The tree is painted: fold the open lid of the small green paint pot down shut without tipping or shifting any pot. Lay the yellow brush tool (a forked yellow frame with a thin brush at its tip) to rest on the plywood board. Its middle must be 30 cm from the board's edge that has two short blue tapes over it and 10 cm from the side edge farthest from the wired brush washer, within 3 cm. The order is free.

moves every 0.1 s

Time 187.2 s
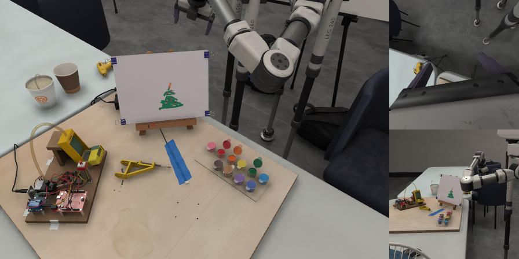C546 R497626505486590541594525476110e551611413

R500500500500500500460
R502496494500496500460
R505491486501490500460
R508484476503484500500
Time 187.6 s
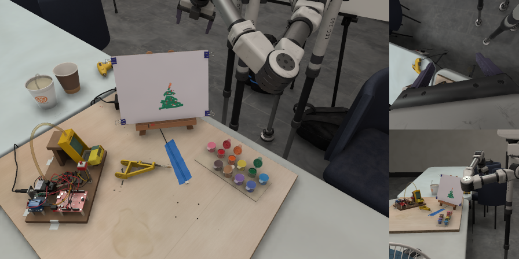C546 R498624501482590540596525485092e554610411

R510479467504478500460
R511477462504475499460
R512476462503474499467e539493485
R512476462503474499500e537493488
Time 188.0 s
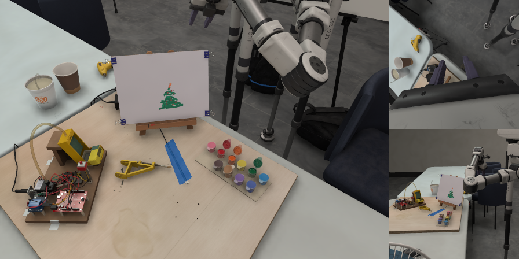C546 R503614486469588536595525521037e570608405

R512476461504475499500
R512477460504475500500
R513478460504474500500
R514481461503474499500
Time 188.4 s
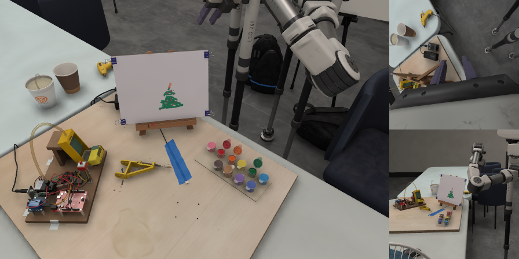C546 R508604469457586528580522556037e587605401

R514485460504474499500
R514490460504474499500e537499500
R514493460504474500500e537502502
R515497460503475499500e536503503
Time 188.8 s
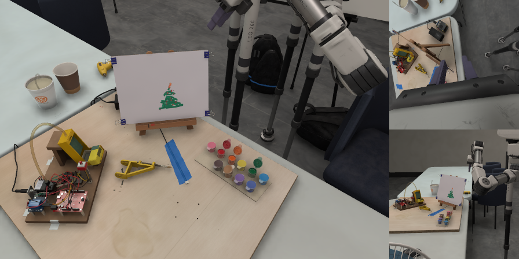C546 R515600452449585515554517583037e603603401

R516501459503474499500
R516506459504474499500
R517510459504474500500
R518513459503474500500
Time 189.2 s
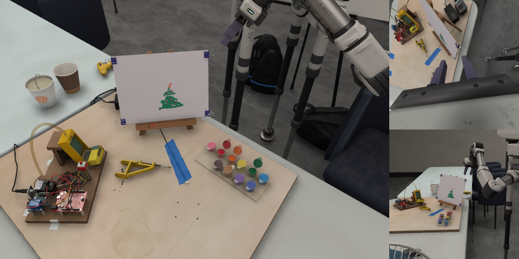C546 R522603435447585500519512597037e618606404

R518517459503474499500e530513512
R518519460504474499500e527518512
R519520460504474500500
R520521460503474500500
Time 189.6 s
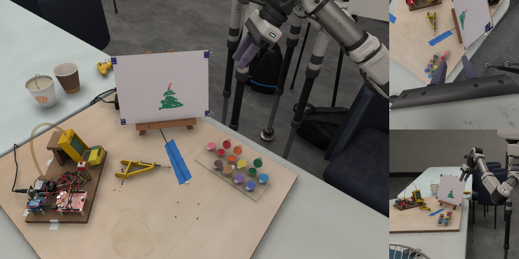C546 R530611418450585485482506598037e630613410

R519522462503474499500
R518525465504474499500
R518527468504475499500e521502513
R518530470502477501500e526502517
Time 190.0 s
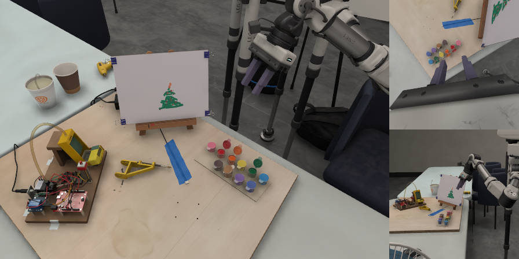C546 R538622403458587473448501585037e639617415

R517532471499480503500
R516536473496485506500
R515541475493489509500
R515543479491491510500
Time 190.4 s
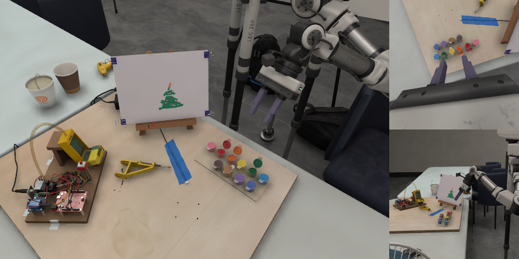C546 R545638392457581459431500572037e649627427

R514544483490492510500
R511540488491494509500
R508533492493495507500
R505521495496497504500
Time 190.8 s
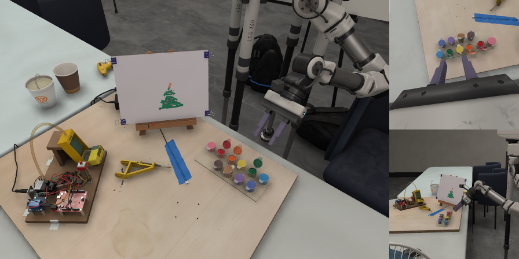C546 R549654387453570447425500566037e655645448

hold
hold
R500501499500499500500
R499508493499499502500
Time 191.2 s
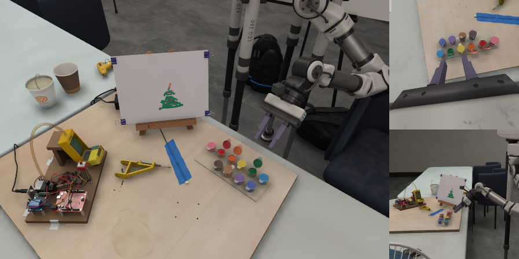C546 R550655387453569445425500566037e655647451

R497516487497499503500
R496521482496499503500
R495522482496500503500
R494520485496500503500
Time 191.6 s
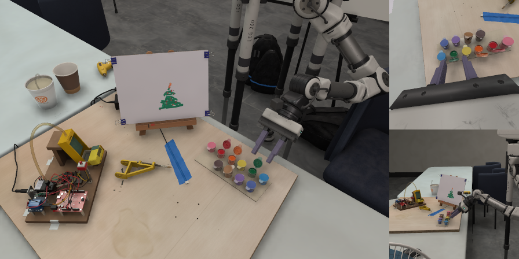C546 R548664379450564442424500565037e654651455

R494517489497499503500
R496510494498499502500
hold
R500500500
hold
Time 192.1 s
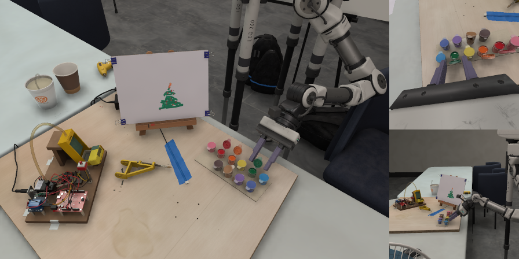C546 R547668377449562440424500565037e652654457

hold
hold
R499500501
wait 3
R500500500500500500487
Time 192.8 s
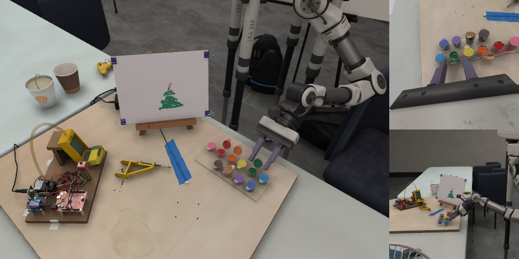C546 R546668378449562440424500565037e652654457

hold
hold
hold
hold
hold
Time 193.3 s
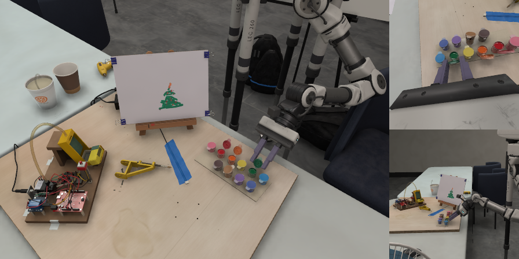C546 R546668378449562440424500565026e652654457

R500500500502500499500
R500500500506500495500
R499500499509500492500
R499500499511501490500
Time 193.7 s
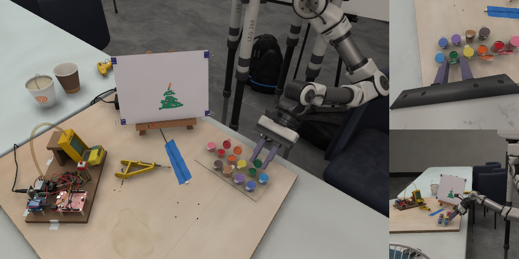C546 R546667377454571446424500565026e651652451

R499500499513501489500
R499500500513500489500
R499500500513500489500
R500500499512500489500
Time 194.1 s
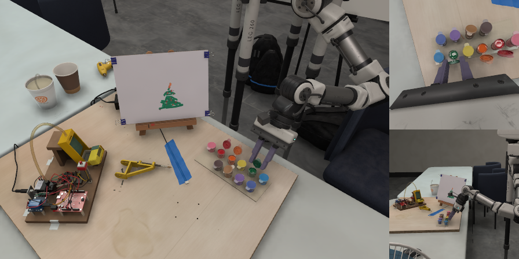C546 R546667377466586461424500565026e646644436

R499500498512500489500
R499500499513500489500
R499500499512500489500
R499500499511500491500
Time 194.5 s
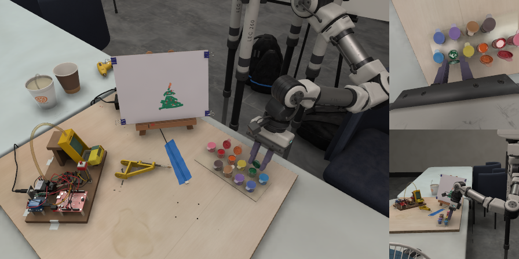C546 R545667377480595477424500565026e639635424

R500500499508500493500
hold
hold
hold
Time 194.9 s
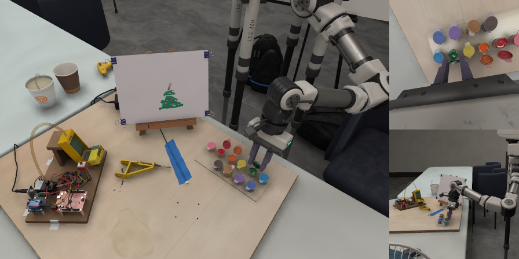C546 R545667376485597482424500565026e636632420

R500500500500500500507
hold
hold
hold
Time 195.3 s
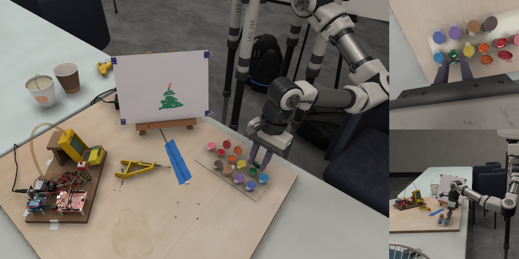C546 R545667376485597482424500565032e636632420

hold
hold
hold
R499494500496500503500
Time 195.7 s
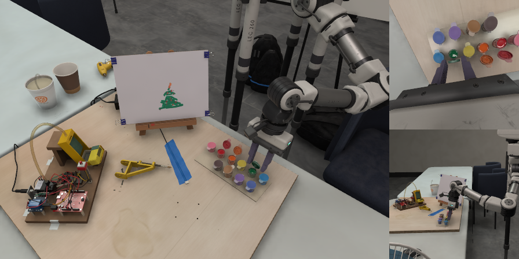C546 R545667376484597481424500565033e636632420

R499486500492500507500
R500482500489500510500
R500482499489500510500
R499488499493500506500
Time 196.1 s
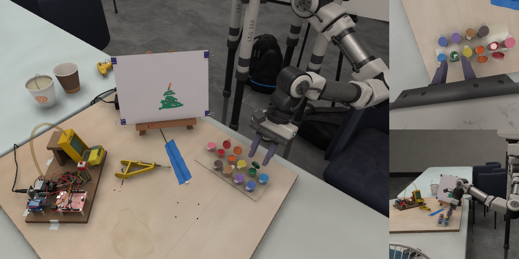C546 R545660376472590468424500565033e641635425

R499494499497500502500
R500499500
hold
hold
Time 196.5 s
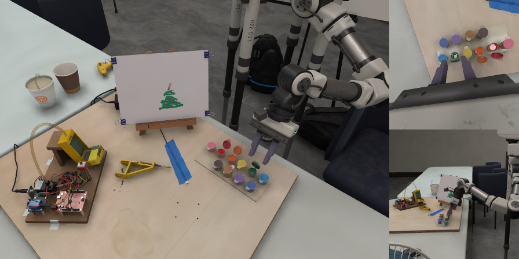C546 R545659376472590467424500565033e642635426

hold
R500500500500500500467
hold
hold
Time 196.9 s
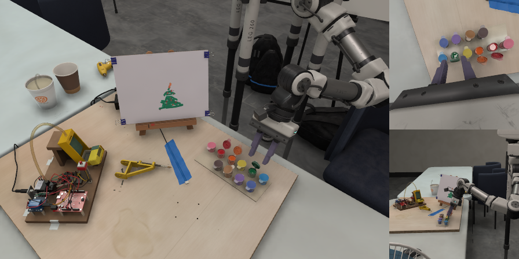C546 R545659376472590467424500565027e642635426

hold
hold
hold
hold
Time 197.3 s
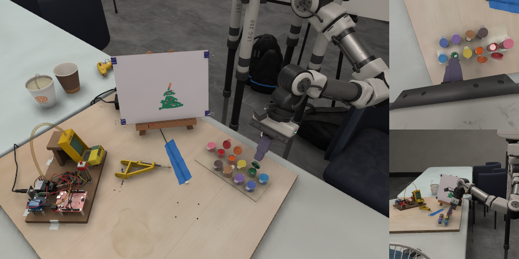C546 R545659376472590467424500565000e642635426

R499502499
R498504498
R498505498
R498505498
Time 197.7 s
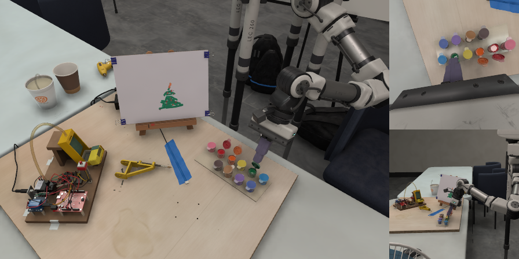C546 R545660376472590467424500565000e642635426

R497504497
R497503496
R497503496
R497504496
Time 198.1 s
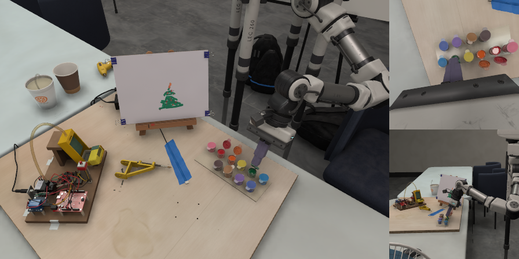C546 R543662374472590467424500565000e640636426

R497504497
R497504497
R498505498
R498505498
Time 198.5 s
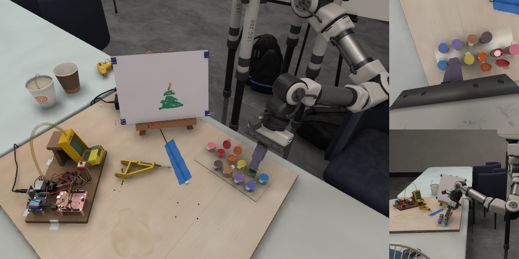C546 R542664373472590467424500565000e639636425

R498505498
R498505498
R499506498
R499506499
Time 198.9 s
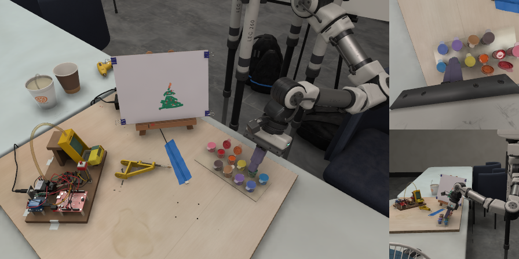C546 R542666372472590467424500565000e639637425

R499506499
R499505499
R500500500
hold
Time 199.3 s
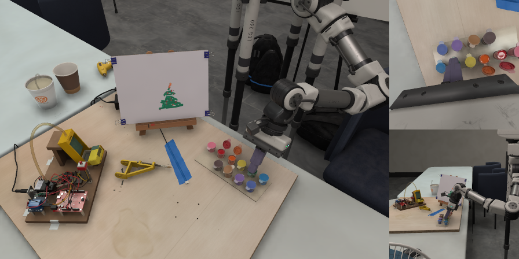C546 R541667372472590466424500565000e639637425

hold
hold
hold
hold
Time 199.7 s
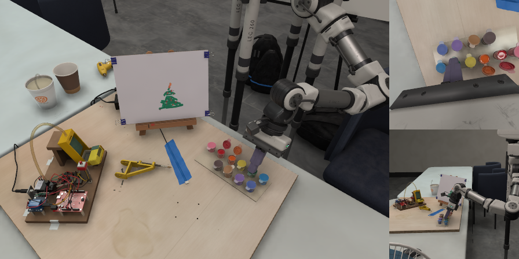C546 R541667372472590466424500565000e639637425

hold
hold
hold
hold
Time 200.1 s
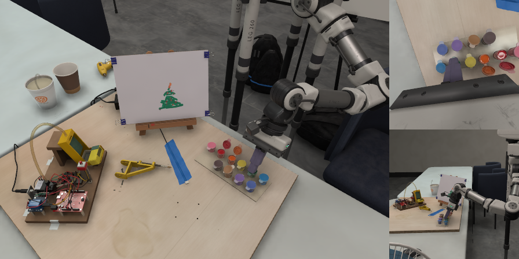C546 R541667372472590466424500565000e639637425

hold
hold
hold
hold
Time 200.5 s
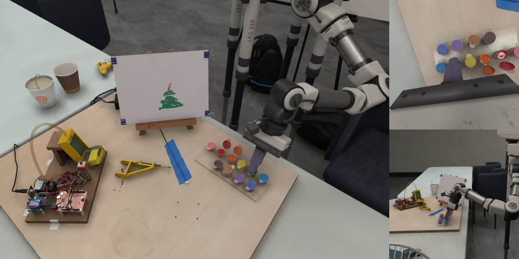C546 R541667372472590466424500565000e639637425

hold
hold
hold
hold
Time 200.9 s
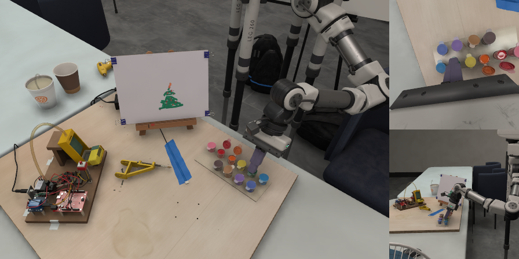C546 R541667372472590466424500565000e639637425

hold
hold
hold
hold
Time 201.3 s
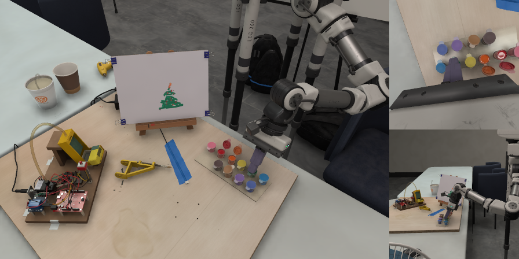C546 R541667372472590466424500565000e639637425

hold
hold
hold
hold
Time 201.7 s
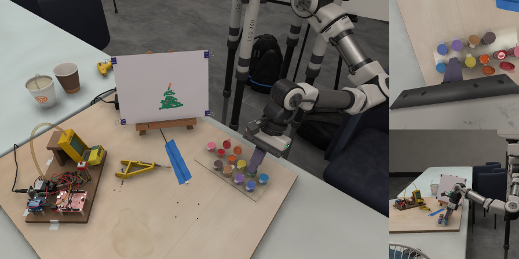C546 R541667372472590466424500565000e639637425

R500488500500500500517
R497476500500501501500
R483470500499503501500
R467472502499506502500
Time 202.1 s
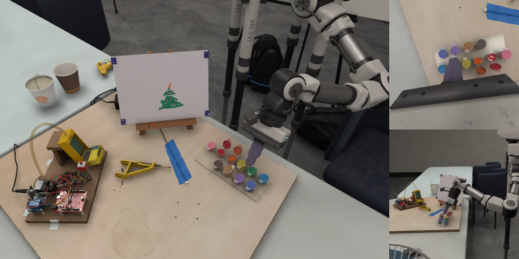C546 R537658372470589467426500567005e637634422

R453482502498509503500
R446493503497510504500
R442499503497510504500
R441500503497511504500
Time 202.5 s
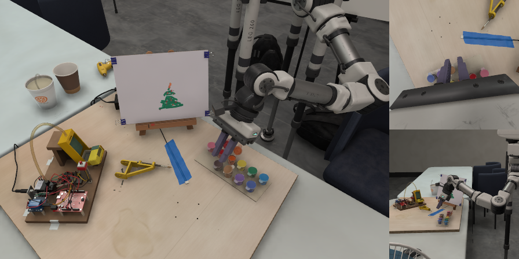C546 R514654373461587469436499577017e623630413

R442500503497511504500
R442499503497511505500
R442499503497510505500
R442500503497510505500e458499494
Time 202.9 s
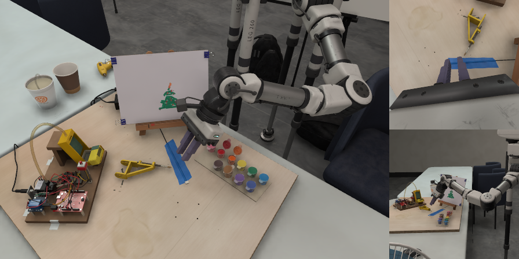C546 R490654374451583472449499586017e606628408

R442500504497511504500
R444500504497511504500
R453499503497509504500
R464500502498506503500
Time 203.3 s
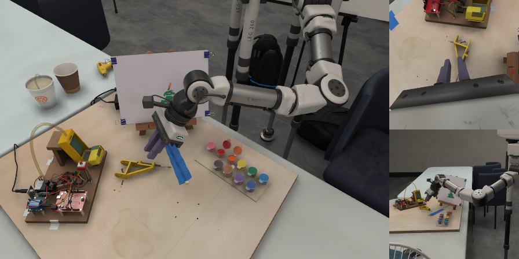C546 R468654376444580477461500592017e590626406

R480500500499503502500
hold
hold
hold
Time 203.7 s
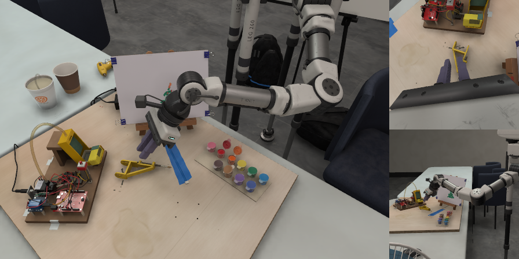C546 R465654376443579477463500593017e586625407

R500500500
R499501500
R497507498
R494515496
